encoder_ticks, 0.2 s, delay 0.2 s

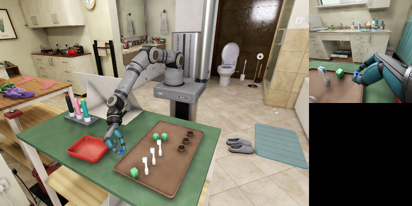R joints 8 67 0 64 90 32 -56, 696 50 74, 14 70 -70, 98 -20 0, 6, tips 13 24 104, 13 50 106, 6 37 55. Torso joints 582. Base. Camera 1044 420 507, -78 -46 -43, -49 87 -4
2140,2808,2051,2781,3071,2417,1416,6,13,24,104,13,50,106,6,37,55,582,0,0,2048

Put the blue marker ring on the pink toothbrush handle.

2118,2544,2040,3018,3190,2250,1446,0,14,34,102,15,41,103,6,38,55,582,0,0,2048
